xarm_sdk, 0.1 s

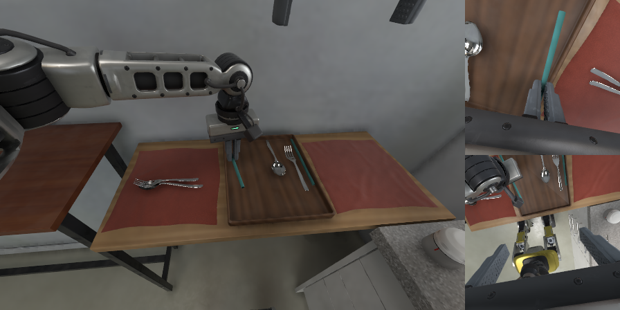R 317 -129 381, 0 0 -100, 0 -100 0, 110. L 446 -35 69, 0 0 -100, -16 99 0, 6. Base. Head -5 45. Camera 121 -7 396, 70 -6 -71, -9 -100 0
right.set_servo_cartesian([316.6, -129.0, 380.7, -179.9, 0.0, 0.0])
right.set_gripper_position(850)
left.set_servo_cartesian([446.1, -35.4, 69.3, -179.8, 0.2, -170.5])
left.set_gripper_position(50)
base.move(0.0, 0.0, 0.0)
head.move(-5.0, 45.0)

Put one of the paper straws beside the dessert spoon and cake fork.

right.set_servo_cartesian([316.5, -128.8, 380.8, -179.9, 0.0, 0.0])
left.set_servo_cartesian([440.5, -21.9, 73.3, -179.9, -0.3, -162.8])
left.set_gripper_position(41)
base.move(-0.1, 0.1, 0.0)
